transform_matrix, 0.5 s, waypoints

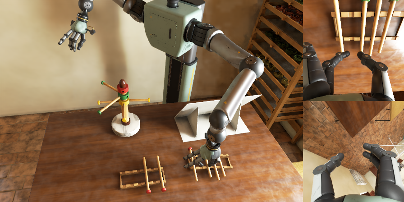R 533 -292 406, 50 0 -87, 82 32 47, 48, tips 0 -34 145, 23 32 146, 0 31 147, -23 102 129. L 476 581 88, 0 0 -100, -63 78 0, 18, tips 0 19 145, 23 -100 132, 0 -17 147, -23 -101 131. Base. Camera 1098 747 1036, -56 -47 -68, -66 75 2
right matrix: -0.274 0.822 0.499 0.533 0.949 0.317 0.000 -0.292 -0.158 0.473 -0.867 0.406; gripper: 0.048; thumb: 0.000 -0.034 0.145; index: 0.023 0.032 0.146; middle: 0.000 0.031 0.147; ring: -0.023 0.102 0.129
left matrix: -0.777 -0.630 0.004 0.476 -0.630 0.777 -0.002 0.581 -0.002 -0.004 -1.000 0.088; gripper: 0.018; thumb: 0.000 0.019 0.145; index: 0.023 -0.100 0.132; middle: 0.000 -0.017 0.147; ring: -0.023 -0.101 0.131
base: 0.000 0.000 0.000

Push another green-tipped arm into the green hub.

right matrix: -0.274 0.823 0.497 0.535 0.949 0.316 0.000 -0.293 -0.157 0.472 -0.868 0.404; index: 0.023 0.032 0.147; middle: 0.000 0.032 0.147
left matrix: -0.778 -0.629 0.002 0.479 -0.629 0.778 0.000 0.580 -0.001 -0.002 -1.000 0.087; index: 0.023 -0.104 0.128; middle: 0.000 -0.017 0.146; ring: -0.023 -0.103 0.129
base: -0.061 -0.005 0.091
